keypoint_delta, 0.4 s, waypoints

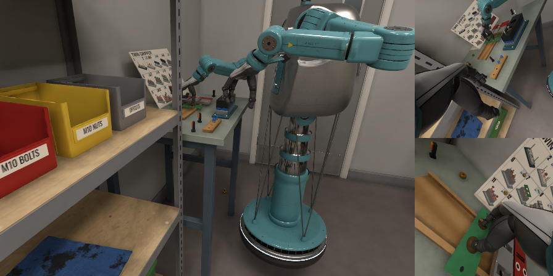R -98 334 1294, 1 100 0, -97 1 26, 27, tips 15 16 125, 15 74 125, 6 43 74. L 114 208 840, 0 100 0, 71 0 -70, 70, tips 15 -4 124, 21 -89 125, 4 -89 125. Base. Camera 1210, 1 37 93, 100 -3 0

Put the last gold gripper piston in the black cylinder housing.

R500507500496500501505500499t500505500i500498500m500500501 L500500500503500497497500503t500499500i500499500m500499500 B500500500
